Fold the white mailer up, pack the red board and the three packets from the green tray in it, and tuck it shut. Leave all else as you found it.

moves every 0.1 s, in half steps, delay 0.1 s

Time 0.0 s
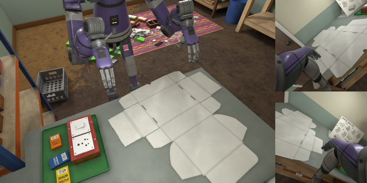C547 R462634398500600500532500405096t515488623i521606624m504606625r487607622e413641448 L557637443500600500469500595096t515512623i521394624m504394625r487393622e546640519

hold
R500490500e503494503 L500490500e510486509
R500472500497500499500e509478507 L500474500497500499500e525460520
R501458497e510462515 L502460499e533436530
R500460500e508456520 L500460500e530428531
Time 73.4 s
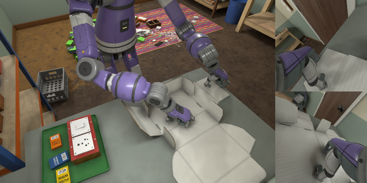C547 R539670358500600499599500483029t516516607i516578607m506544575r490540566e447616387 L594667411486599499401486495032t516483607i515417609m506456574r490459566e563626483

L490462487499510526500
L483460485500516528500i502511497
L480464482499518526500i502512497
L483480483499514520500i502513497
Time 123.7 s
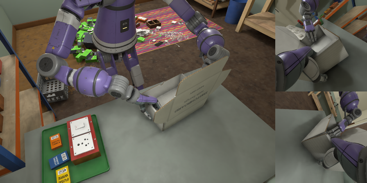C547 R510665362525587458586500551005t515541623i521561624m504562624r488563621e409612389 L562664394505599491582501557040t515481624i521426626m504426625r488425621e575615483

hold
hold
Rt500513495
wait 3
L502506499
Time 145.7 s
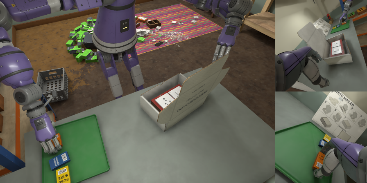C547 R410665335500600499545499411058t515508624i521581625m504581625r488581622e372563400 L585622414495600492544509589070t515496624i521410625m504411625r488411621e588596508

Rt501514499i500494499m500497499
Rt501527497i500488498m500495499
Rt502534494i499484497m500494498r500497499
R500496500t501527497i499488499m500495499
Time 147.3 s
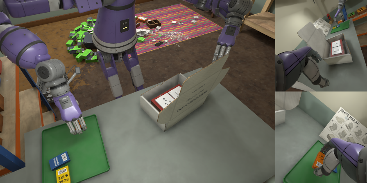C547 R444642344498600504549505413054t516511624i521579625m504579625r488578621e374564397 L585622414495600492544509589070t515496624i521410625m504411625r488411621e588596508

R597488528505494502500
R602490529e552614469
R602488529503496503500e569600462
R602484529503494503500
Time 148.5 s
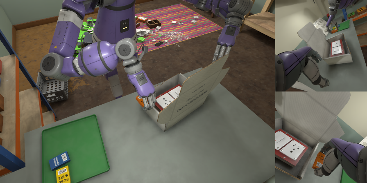C547 R504636366496600506558508419054t515511624i521579625m504579625r487579621e419608382 L585622414495600492544509589070t515496624i521410625m504411625r488411621e588596508

R591502561493498494500e594522508
R588502560493496494500
R581508554494496496500
R570518546494498496500
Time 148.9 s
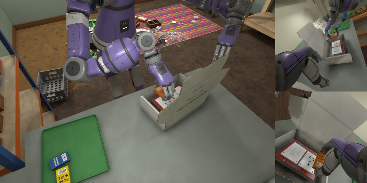C547 R526637380499600501560501420054t515511624i521579625m504579625r487579621e444614385 L585622414495600492544509589070t515496624i521410625m504411625r488411621e588596508

R544542530497498497500
R520562513
R505558502
R500542500
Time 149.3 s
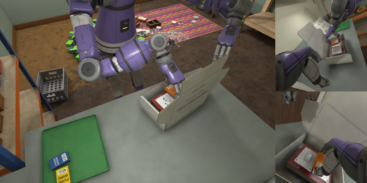C547 R534645385500600499561499420054t515511624i521579625m504579625r487579621e448618389 L585622414495600492544509589070t515496624i521410625m504411625r488411621e588596508

R500520500
R500506500
hold
hold
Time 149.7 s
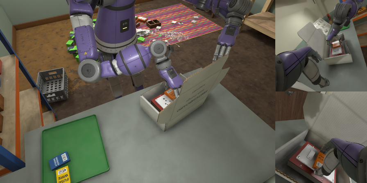C547 R535650385501600499561499420054t514511624i521579625m504579625r487579621e446620390 L585622414495600492544509589070t515496624i521410625m504411625r488411621e588596508

R502504495498502501500
R506508493
R507506495
hold
hold
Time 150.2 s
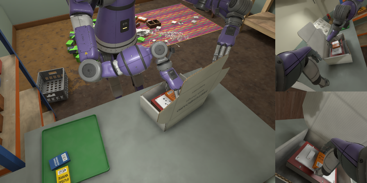C547 R535652384500600498560498420054t514511624i521579625m504579625r487579621e447620391 L585622414495600492544509589070t515496624i521410625m504411625r488411621e588596508

hold
R499498498t500513499i499493499m500496499r501498500
Rt501500500i500499500m500499500r500499500
R499496498t500499500i500501500m500501500r500501500e500492494
R500490500t500499500i500502500m500502500r500502500
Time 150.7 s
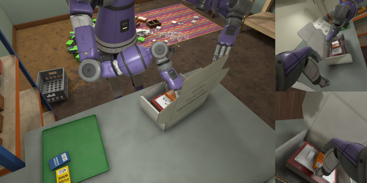C547 R535651384500600498560498420057t515508624i521580625m504580625r487579621e447619390 L585622414495600492544509589070t515496624i521410625m504411625r488411621e588596508

R497458497t499499500i500503500m500503500r500503500
R489428494t500499500i500503500m500503500r500503500
R465434477503502503500t500493500i500509500m500508500r500510500
R440464461506502504500i500510500m500510500r500511500
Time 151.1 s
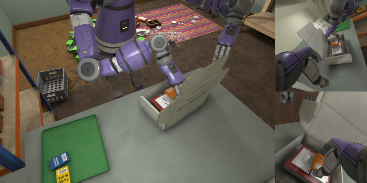C547 R534641383501600498560498420061t515507624i521583625m504583625r487582621e448616388 L585622414495600492544509589070t515496624i521410625m504411625r488411621e588596508

R424486448506502504500t500495500e426480475
R420498443506500504500r500504500
R416500440507500506500
R415500443507502506500
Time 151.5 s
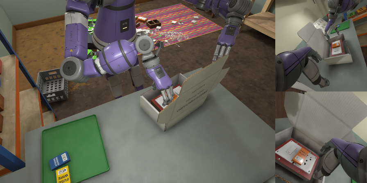C547 R515638370497600504559505419076t515501624i521592625m504592625r487592622e429611383 L585622414495600492544510589070t515496624i521410625m504411625r488411621e588596508

R413500442506502504500
R412500444506502504500
R411502443e413460502
R413506444503502503500
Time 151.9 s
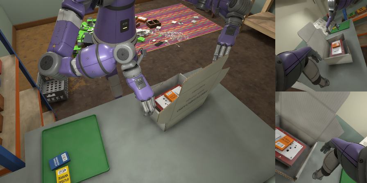C547 R496638358494600507558509419076t515501624i521592625m504592625r487593622e411604383 L585622414495600492544510589070t515496624i521410625m504411625r488411621e588596508

R412510444501502502500
R410510445500502500500
R409512448497502499500
R410514452497504499500
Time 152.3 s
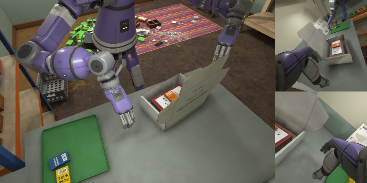C547 R476640347494600507557510418076t515501624i521592625m504592625r487593622e394595387 L585622414495600492544510589070t515496624i521410625m504411625r488411621e588596508

R410516452497504497500
R413514453497502497500
R410514452495502498500
R411516453495502498500
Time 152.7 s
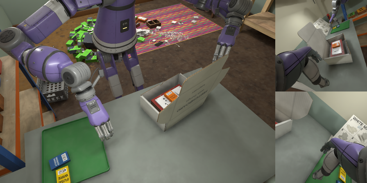C547 R457644336496600505555506417076t515501624i521592625m504592625r487593622e381583392 L585622414495600492544510589070t515496624i521410625m504411625r488411621e588596508

R411518453495502498500
R410518452495502498500
R408518452496504495500
R408516452496504495500
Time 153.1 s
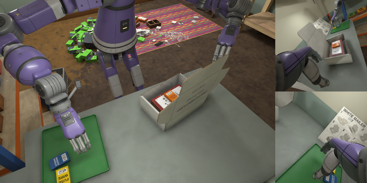C547 R440647327498600502554503416076t515501624i521592625m504592625r487593622e377575395 L585622414495600492544510589070t515496624i521410625m504411625r488411621e588596508

R406516453495502498500
R413514459495502498500
R447508476
R480502488
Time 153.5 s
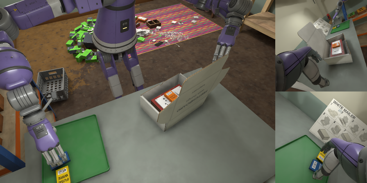C547 R422650318501600499553499415076t515501624i521592625m504592625r487593622e375570396 L585622414495600492544509589070t515496624i521410625m504411625r488411621e588596508

hold
hold
hold
hold
R494512507503500503500t500506500i500495500m500494500r500495500
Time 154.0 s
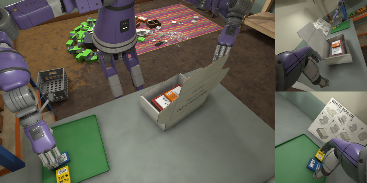C547 R421650317501600499553498415076t515501624i521592625m504592625r487593622e375570397 L585622414495600492544509589070t515496624i521410625m504411625r488411621e588596508

R488526513509498505500t500510500i500490500m500490500
R484532513512498508500t501510501i500495501m500497500r500494500
R483530511512498508500t500501500i500499500m500499500r500499500
R487526510509498505500t500502500i500498500m500497500r500495500
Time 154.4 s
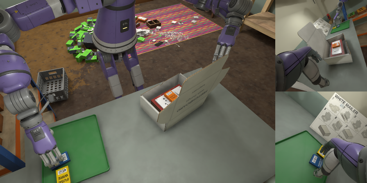C547 R418655320496600505553506416061t515510625i521585626m504586625r487587622e376574396 L585622414495600492544509589070t515496624i521410625m504411625r488411621e588596508

R490528508506498504500t500510499i500493499m500495499
R495528504503498503500t500500499i500500499m500498500r500498500
R499524503t500503500i500498500m500498500r500499500
R497512508t500496500i500501500m500500501
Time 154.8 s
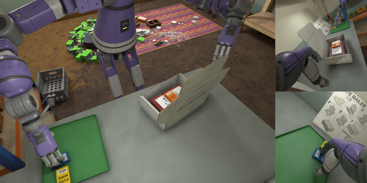C547 R416661321494599509555511417054t515514624i521582625m504583625r487584622e377577396 L585622414495600492544509589070t515496624i521410625m504411625r488411621e588596508

R492508518r500499500
R491508525
R491508525
R494498517m500499500
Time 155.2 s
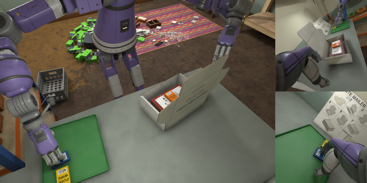C547 R415661324494600507555509417057t515511624i521583625m504583625r487583622e375573397 L585622414495600492544509589070t515496624i521410625m504411625r488411621e588596508

R500490504502500499500
R514494482491500493500
R527504466480500488500
R522506474486500491500
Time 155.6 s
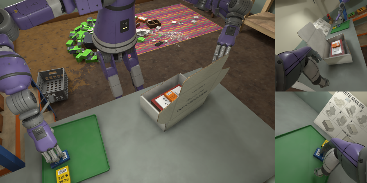C547 R416660324496600505555507416056t515511624i521582625m504582625r487583622e375572397 L585622414495600492544509589070t515496624i521410625m504411625r488411621e588596508

R508502488494500496500
hold
hold
R507504497500506500500
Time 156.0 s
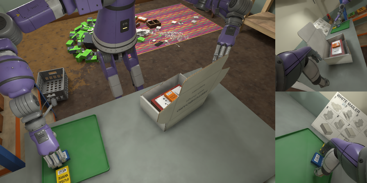C547 R419661320500600498555499416056t515511624i521582625m504582625r487583622e375575397 L585622414495600492544509589070t515496624i521410625m504411625r488411621e588596508

R512508493500510500500
R510512494500508500500
R504512494
R501514497
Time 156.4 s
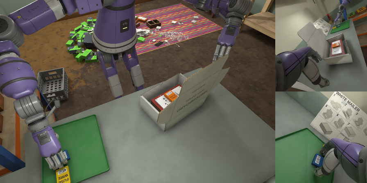C547 R421662319500600499551499414056t515511624i521582625m504582625r487583622e376578396 L585622414495600492544509589070t515496624i521410625m504411625r488411621e588596508

R500514500
R498510501
Rm500501500
hold
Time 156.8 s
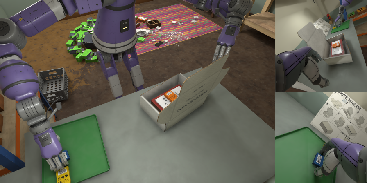C547 R421665319500600498550498414055t515511624i521582625m504581625r487583622e377580396 L585622414495600492544509589070t515496624i521410625m504411625r488411621e588596508

hold
Rt500505500i500495500m500496500r500495500
hold
Rt500505500i500495500m500495500r500495500 L500500500
Rt500504500i500495500m500495500r500495500
